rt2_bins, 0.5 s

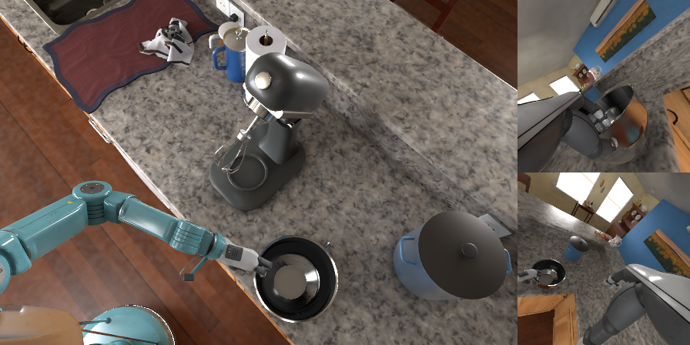R 406 51 1566, 0 0 -100, 100 0 0, 96, tips 15 -12 123, 21 106 124, 4 106 125. L 571 300 1067, 39 -15 -91, -90 13 -41, 21, tips 15 -27 124, 21 -63 125, 4 -64 125. Camera 547 175 2040, 2 39 -92, 100 2 4

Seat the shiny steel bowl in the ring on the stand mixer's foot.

0 128 128 128 128 128 128 0 128 128 128 128 128 128 128 128 128 132 127 88 128 128 128 242 129 119 125 128 133 126 128 131 127
